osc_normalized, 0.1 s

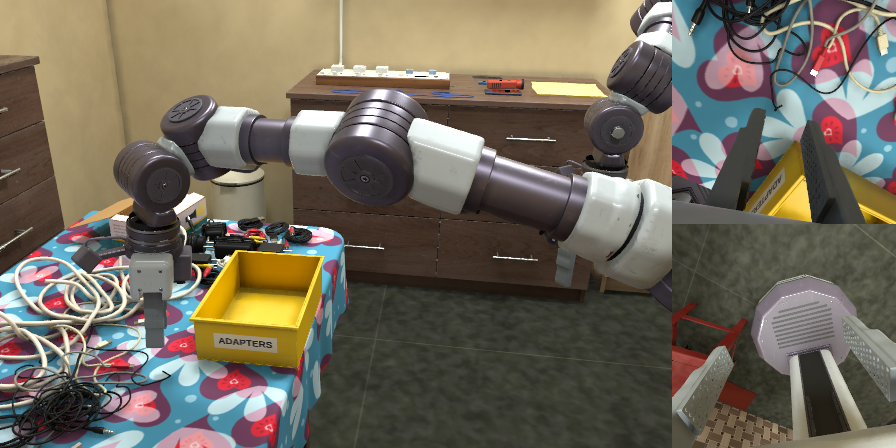R 307 31 822, 0 0 -100, 0 -100 0, 104. L 533 641 803, 5 7 -100, 90 -43 2, 33. Camera -164 846 1267, 75 -53 -40, -58 -82 0

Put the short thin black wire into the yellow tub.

[0.000, 0.000, 0.000, 0.000, 0.000, 0.000, -1.00, -0.009, 0.002, -0.018, -0.009, 0.008, 0.059, 0.46]
